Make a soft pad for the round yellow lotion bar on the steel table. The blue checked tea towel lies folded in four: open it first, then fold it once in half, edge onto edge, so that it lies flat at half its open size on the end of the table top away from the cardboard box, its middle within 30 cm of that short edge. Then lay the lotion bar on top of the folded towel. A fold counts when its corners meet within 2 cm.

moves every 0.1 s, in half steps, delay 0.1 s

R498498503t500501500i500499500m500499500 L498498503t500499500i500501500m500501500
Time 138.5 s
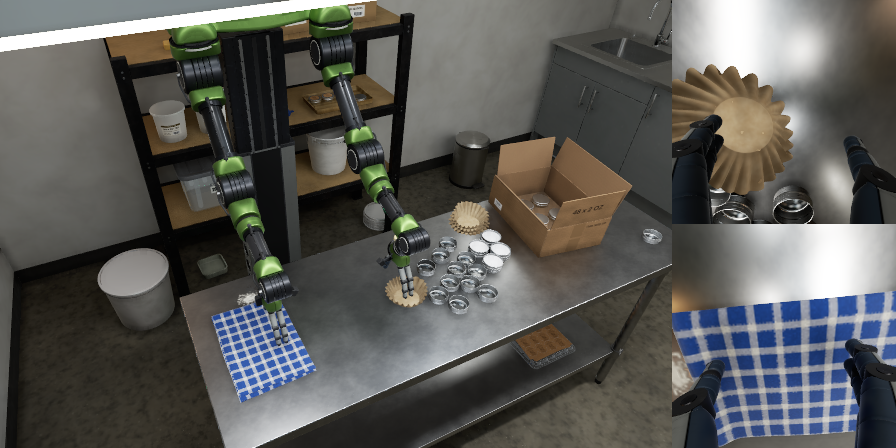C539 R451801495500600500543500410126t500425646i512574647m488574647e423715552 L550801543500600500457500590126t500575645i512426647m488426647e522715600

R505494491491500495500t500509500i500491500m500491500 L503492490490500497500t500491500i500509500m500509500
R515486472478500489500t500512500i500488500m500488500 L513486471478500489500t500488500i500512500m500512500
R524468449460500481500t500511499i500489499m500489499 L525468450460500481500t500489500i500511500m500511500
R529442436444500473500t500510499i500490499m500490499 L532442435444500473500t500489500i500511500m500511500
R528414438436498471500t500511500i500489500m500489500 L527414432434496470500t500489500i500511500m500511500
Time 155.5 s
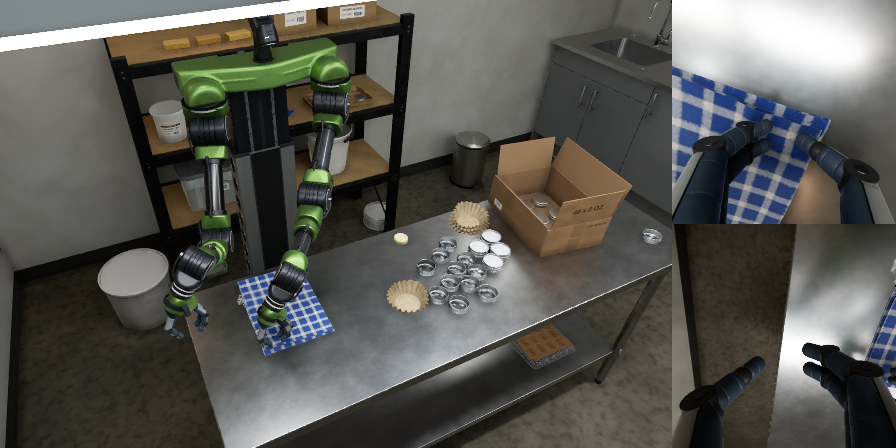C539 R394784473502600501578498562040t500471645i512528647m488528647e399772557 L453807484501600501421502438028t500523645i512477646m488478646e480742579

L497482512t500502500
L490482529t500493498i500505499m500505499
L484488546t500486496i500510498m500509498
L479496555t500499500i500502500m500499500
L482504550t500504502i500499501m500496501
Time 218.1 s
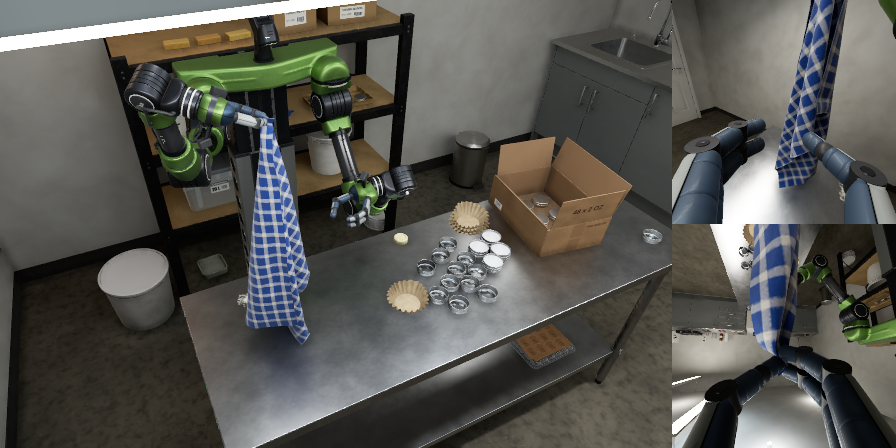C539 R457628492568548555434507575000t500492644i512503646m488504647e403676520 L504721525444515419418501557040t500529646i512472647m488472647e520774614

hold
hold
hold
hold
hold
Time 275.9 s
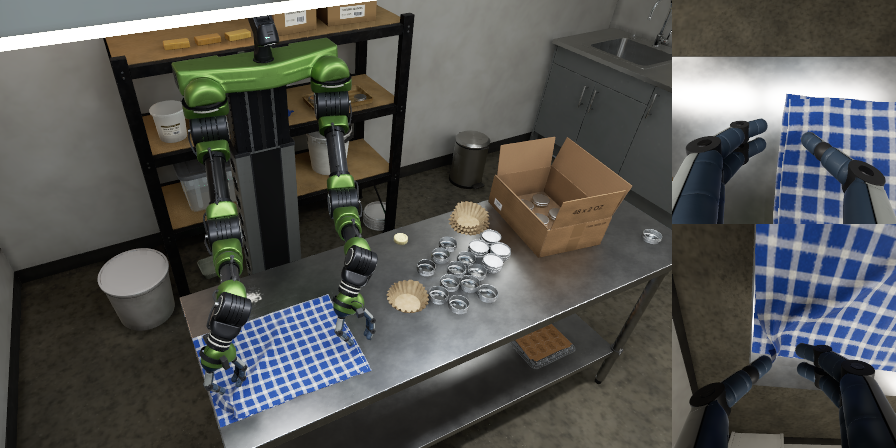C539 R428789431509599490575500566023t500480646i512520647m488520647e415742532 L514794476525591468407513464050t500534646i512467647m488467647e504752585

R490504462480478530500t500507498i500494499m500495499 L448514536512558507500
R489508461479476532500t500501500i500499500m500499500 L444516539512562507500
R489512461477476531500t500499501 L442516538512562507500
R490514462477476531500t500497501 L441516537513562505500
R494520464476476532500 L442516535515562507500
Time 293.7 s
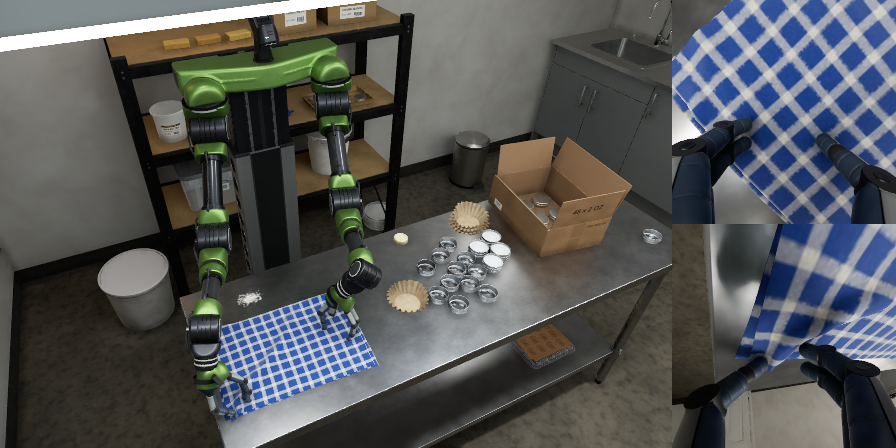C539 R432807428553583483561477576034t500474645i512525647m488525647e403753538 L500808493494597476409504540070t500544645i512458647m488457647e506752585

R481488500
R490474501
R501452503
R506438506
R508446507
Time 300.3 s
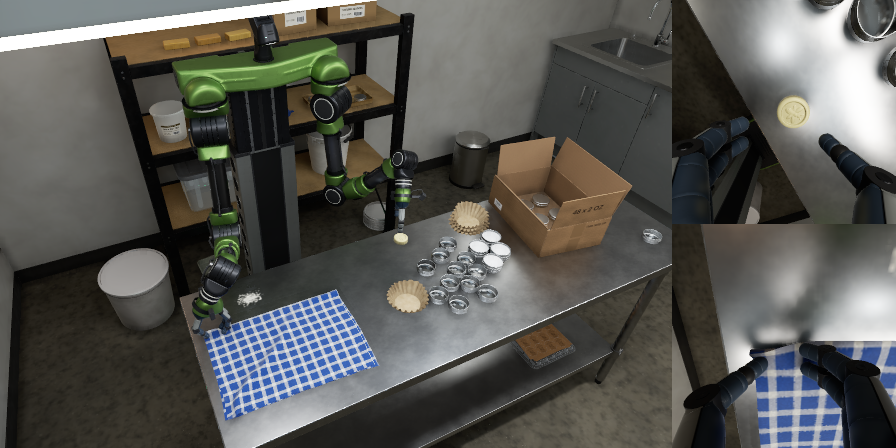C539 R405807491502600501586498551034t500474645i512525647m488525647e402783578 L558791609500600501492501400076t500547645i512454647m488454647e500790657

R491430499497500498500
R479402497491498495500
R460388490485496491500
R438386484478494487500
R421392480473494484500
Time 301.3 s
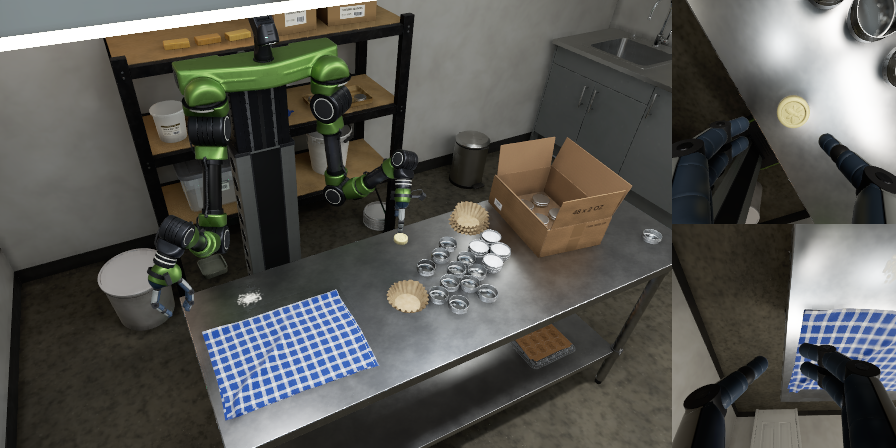C539 R380770483520594473582499557034t500474645i512525647m488525647e390779568 L558791609500600501492501400076t500547645i512454647m488454647e500790657

R445454486483496490500
R469472493
R487488499495500497500
hold
hold
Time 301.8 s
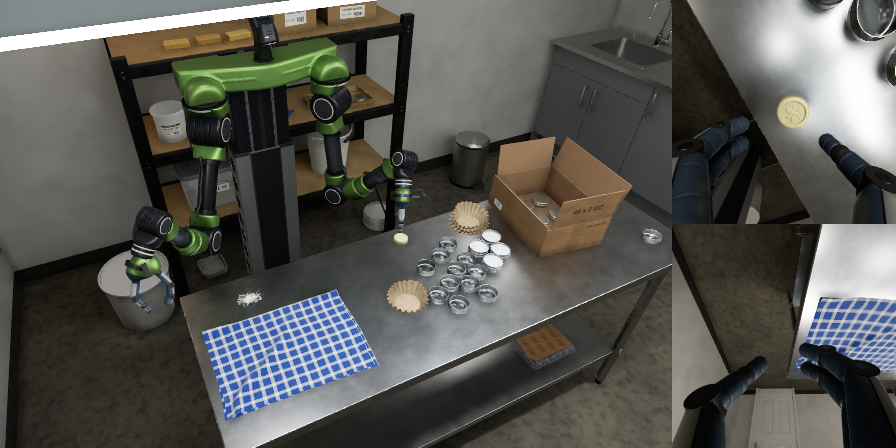C539 R374764480525591466581500558034t500474645i512525647m488525647e385777566 L558791609500600501492501400076t500547645i512454647m488454647e500790657

hold
hold
hold
R499500502
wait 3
L509520489
L515540479
L515558479
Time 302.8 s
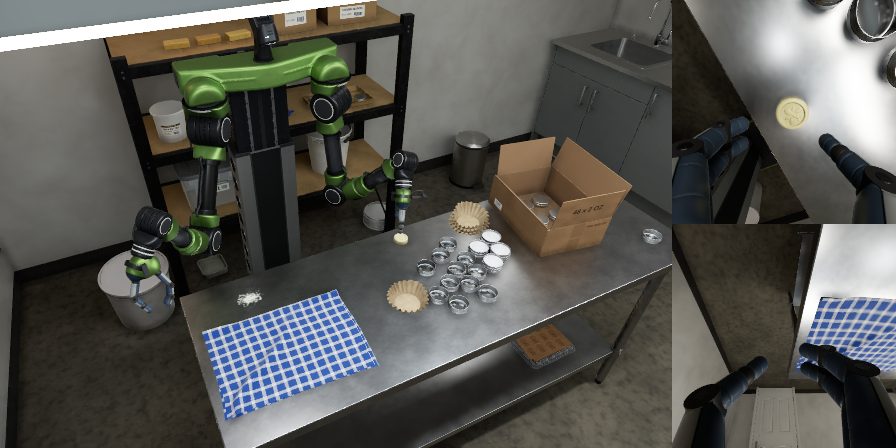C539 R373764480525591466581500558034t500474645i512525647m488525647e385778566 L559794607500600501492501400076t500547645i512454647m488454647e500790657

L510562487
L503560495
L500554500
L499542502
L501530503
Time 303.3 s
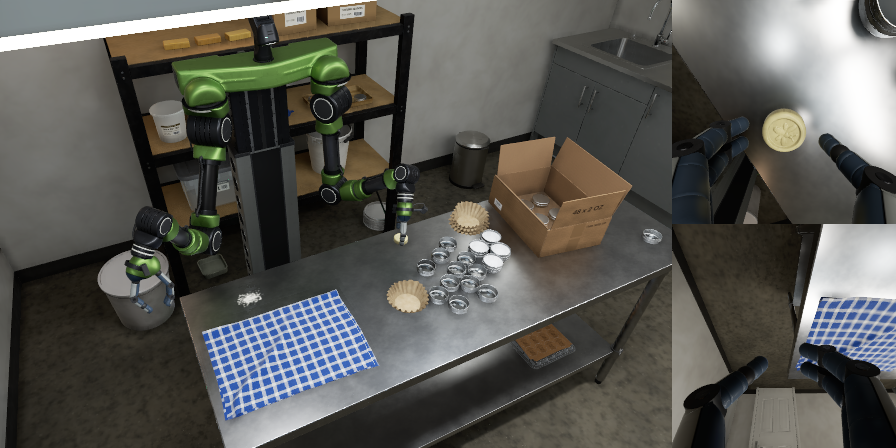C539 R373764480525591466581500558034t500474645i512525647m488525647e385778566 L561806606500600501492501400076t500547645i512454647m488454647e495790659

L501518503
hold
L499502502
hold
hold
hold
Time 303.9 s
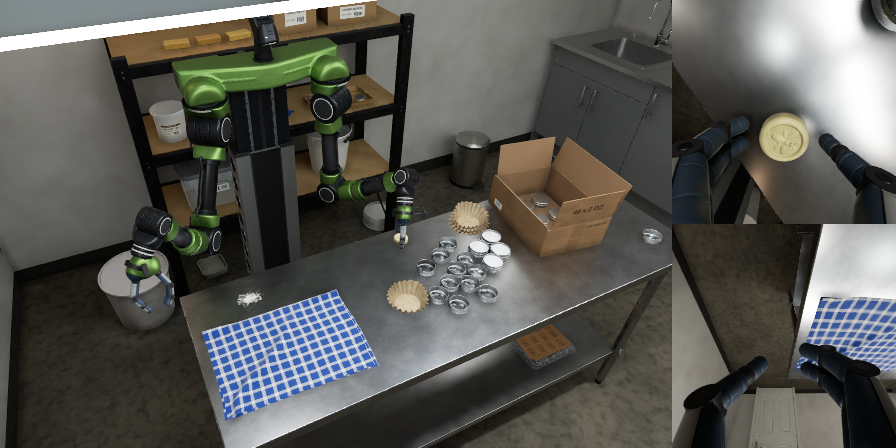C539 R373764480525591466581500558034t500474645i512525647m488525647e385778566 L561808606500600501492501400076t500547645i512454647m488454647e494790660

Lt500495500i500504500m500504500
Li500505500m500505500
Lt500495500i500505500m500505500
Lt500495500i500505500m500505500
Lt500495500i500505500m500505500
Lt500495500i500505500m500505500
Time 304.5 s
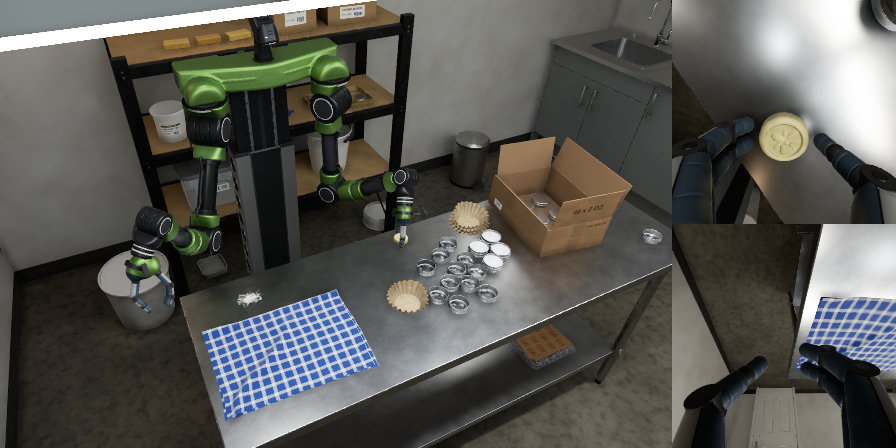C539 R373764480525591466581500558034t500474645i512525647m488525647e385778566 L561808606500600501492501400062t500539645i512461647m488461647e494790660

Lt500495500i500505500m500505500
Lt500495500i500505500m500505500
Lt500495500i500505500m500505500
Lt500495500i500505500m500505500
Lt500499500i500505500m500505500
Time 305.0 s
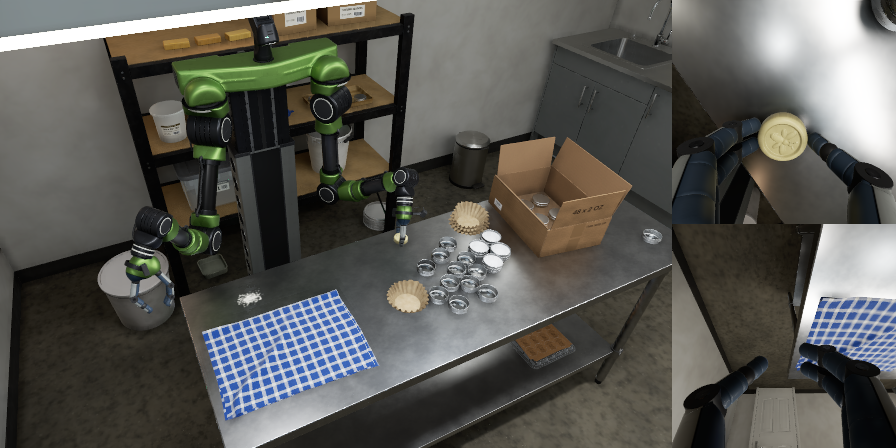C539 R373764480525591466581500558034t500474645i512525647m488525647e385778566 L561808606500600501492501400049t500533645i512468647m488467647e494790660

Lt500499500i500501500m500501500
Lt500494499i500503499m500504499
Lt500490498i500506499m500506499
Lt500489497i500507498m500507498
Li500508498m500508498
Lt500490498m500509498
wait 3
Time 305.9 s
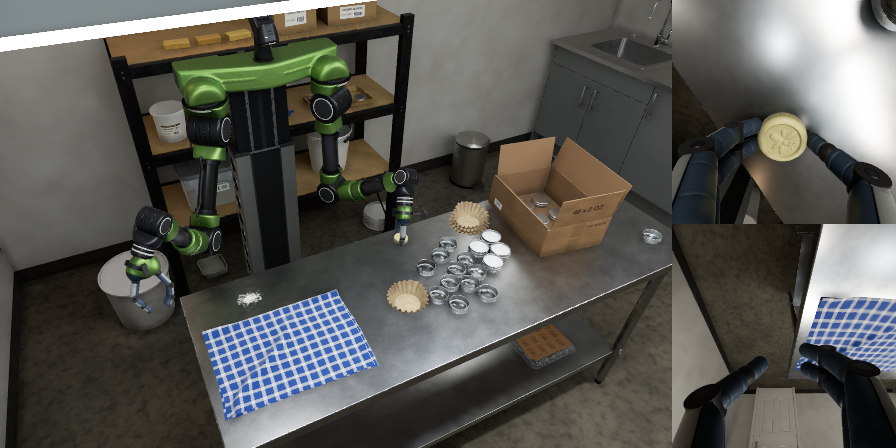C539 R373764480525591466581500558034t500474645i512525647m488525647e385778566 L561808606500600501492501400047t500532645i512469646m488468646e494790660

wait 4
L501480503
L500458500500502500500
L492428490500504500500
L479412473500506500500
L456418441500506500500
L434436411500508500500
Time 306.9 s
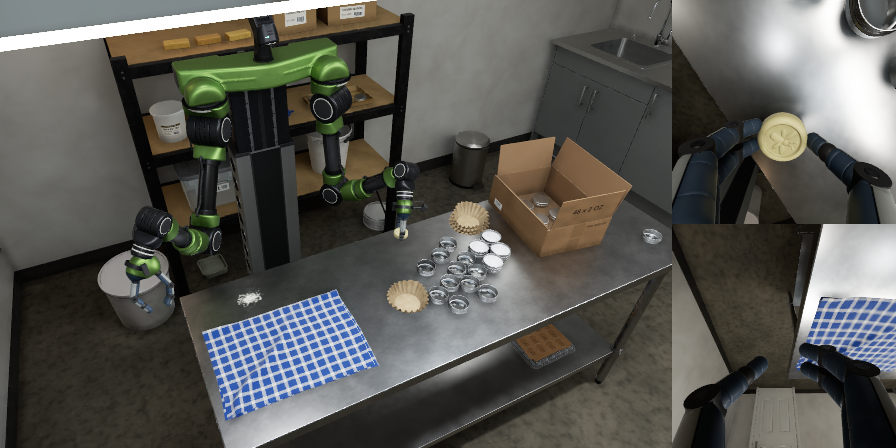C539 R373764480525591466581500558034t500474645i512525647m488525647e385778566 L559797603500600501490501401046t500532645i512469646m488468646e500789656

L417458390499508502500
L412472379499510502500
L409484375497510501500
L407490374497510501500
L406494376497508501500
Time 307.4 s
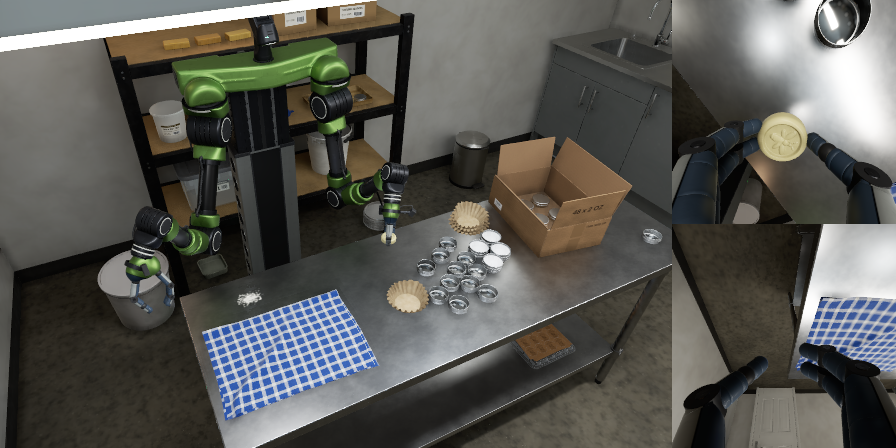C539 R373764480525591466581500558034t500474645i512525647m488525647e385778566 L542789579501600502484502401046t500532645i512469646m488468646e504788646

L406496376499508502500
L407498374499508502500
L407498374497508501500
L407498374497510501500
L407498374497510501500
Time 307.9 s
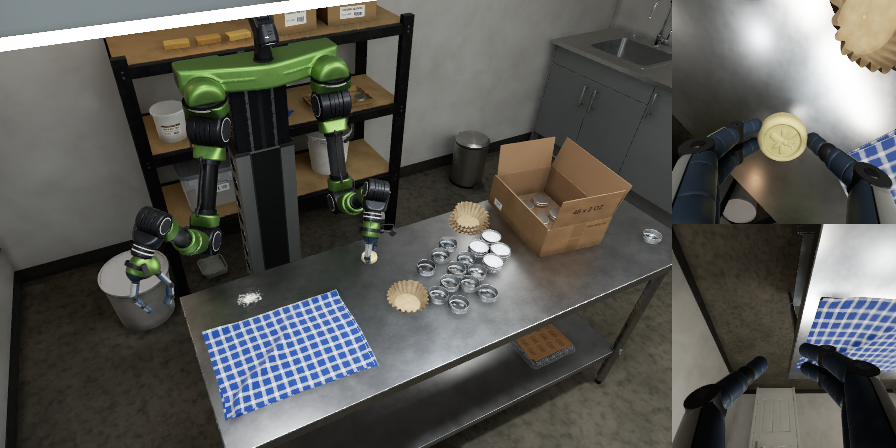C539 R373764480525591466581500558034t500474645i512525647m488525647e385778566 L524789553500600502478502402046t500532645i512469646m488468646e503785632

L407498374497510501500
L407498374497508501500
L407498374497508501500
L409498375499508502500
L410500374498510499500
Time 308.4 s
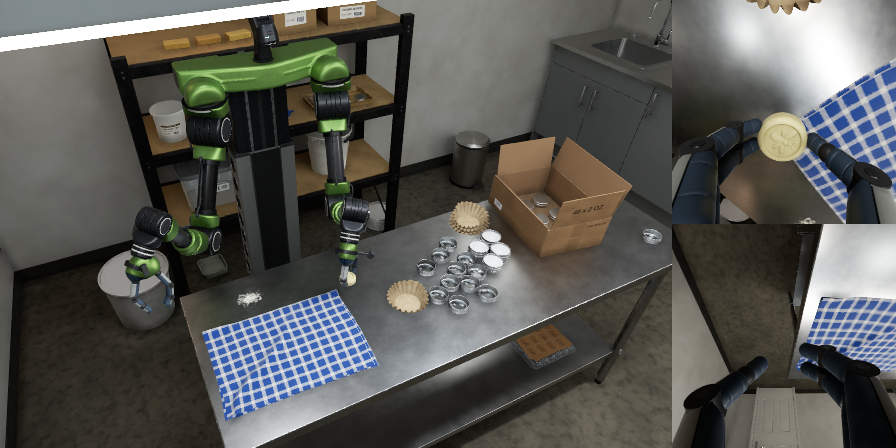C539 R373764480525591466581500558034t500474645i512525647m488525647e385778566 L505789527500600502472502404046t500532645i512469646m488468646e499777613

L410500374497510501500
L410504374497510501500
L411506376497508501500
L415512381497508501500
L420516389497508501500
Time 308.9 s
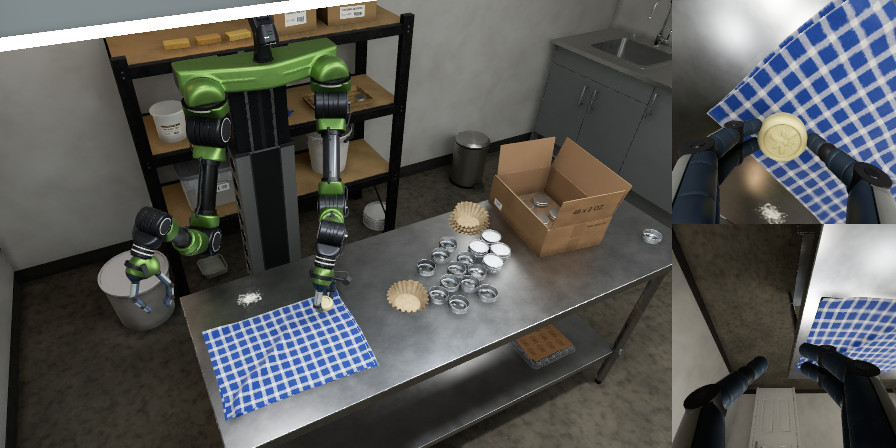C539 R373764480525591466581500558034t500474645i512525647m488525647e385778567 L486789500500600502465502406046t500532645i512469646m488468646e492763594

L432526403497508501500
L445536420
L464550448497504501500
L480560472497504501500
L495562490497504501500
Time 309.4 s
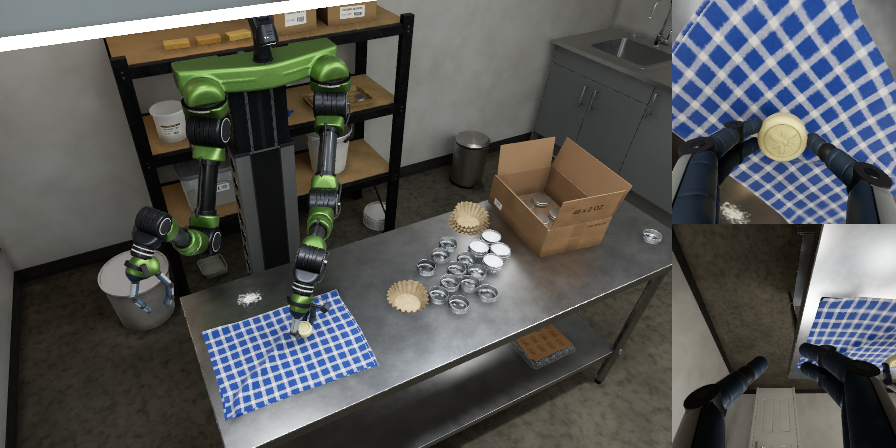C539 R373764480525591466581500558034t500474645i512525647m488525647e385778567 L473796482500600502461502408046t500532645i512469646m488468646e487750583

L501558498498504499500
L503544502
L503530502
L502516504
hold
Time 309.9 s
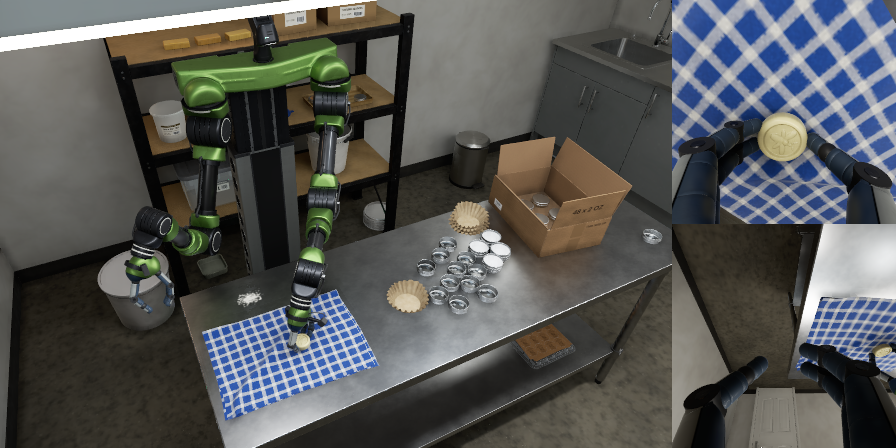C539 R373764480525591466581500558034t500474645i512525647m488525647e385778567 L473806481501600501459502409046t500532645i512469646m488468646e487750583

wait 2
L501498503t500493499i500506499m500507499
Lt500498500i500502500m500502500
L501498503t500501500i500499500m500499500
Lt500502500i500498500m500498500
Lt500503500i500497500m500497500
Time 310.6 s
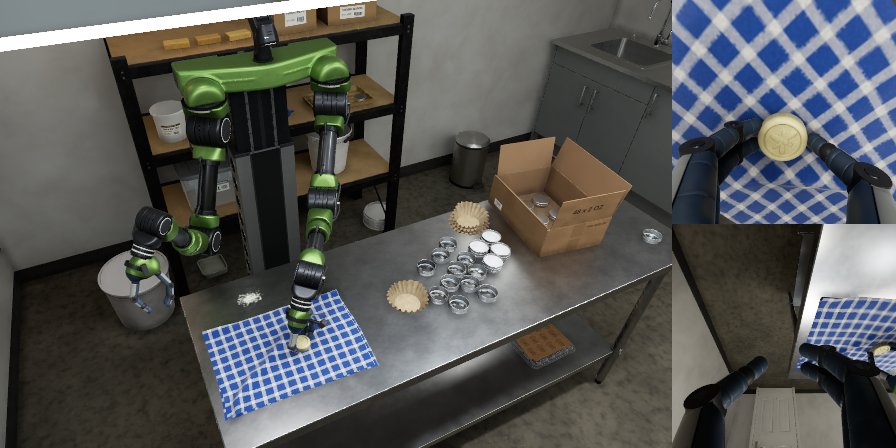C539 R373764480525591466581500558034t500474645i512525647m488525647e385778567 L473807481501600501459501409049t500533645i512468647m488467647e487750583

Lt500504500i500496500m500496500
Lt500511500i500489500m500489500
Lt500510500
hold
Lt500503500
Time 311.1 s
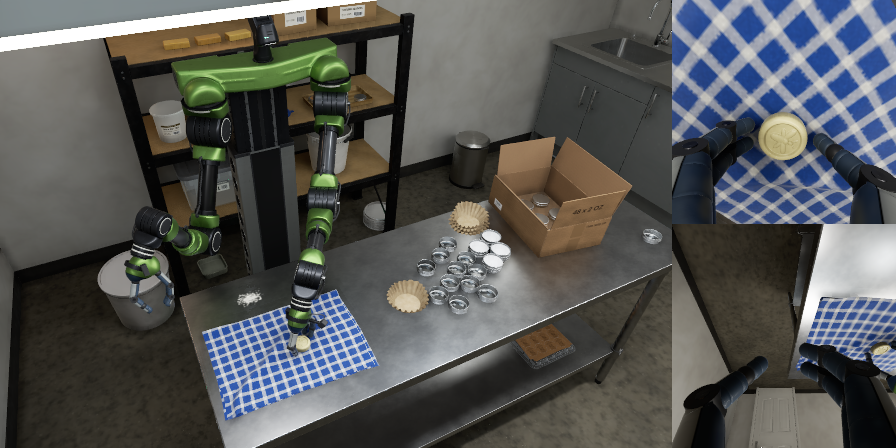C539 R373764480525591466581500558034t500474645i512525647m488525647e385778567 L473807481501600501459501409070t500544645i512457647m488456647e487750583

Li500498500m500499500
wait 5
L501494503
L502472504
L507444509
L523414523
L543398542
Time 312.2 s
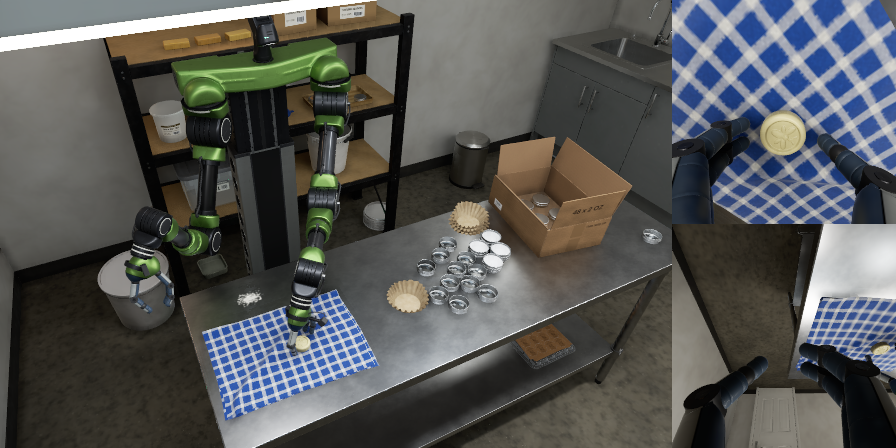C539 R373764480525591466581500558034t500474645i512525647m488525647e385778567 L473804481501600501459501409073t500545645i512455647m488455647e487750583

L564394560
L580400573
L591412582
L595420587
L597428591
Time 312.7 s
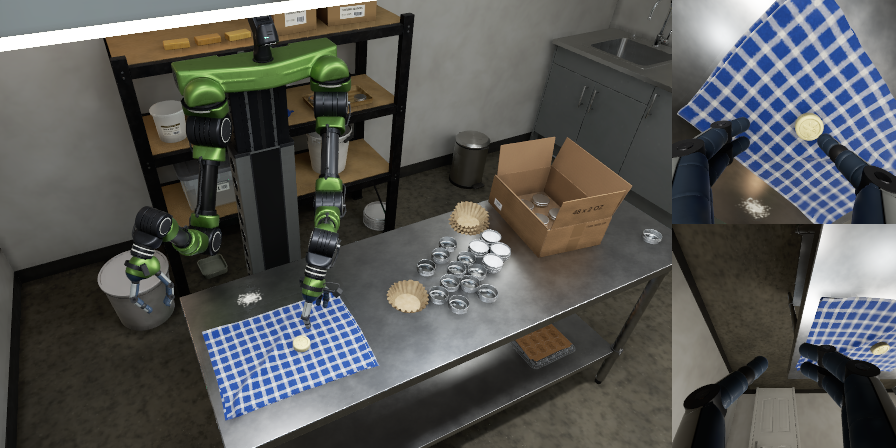C539 R373764480525591466581500558034t500474645i512525647m488525647e385778567 L487782494501600500459500409073t500546645i512455647m488455647e495760591

L598434589
L585446579
L568458562
L542474539
hold
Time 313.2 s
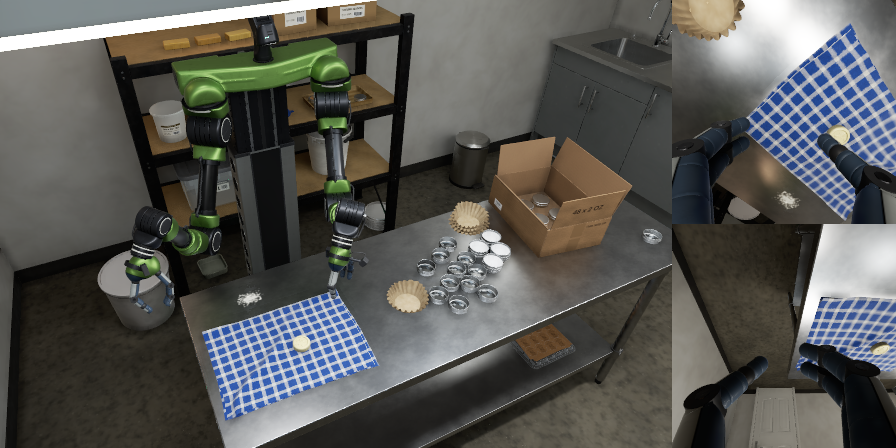C539 R373764480525591466581500558034t500474645i512525647m488525647e385778567 L503771509501600500459500409073t500546645i512455647m488455647e501764596

L508494510
hold
hold
hold
hold
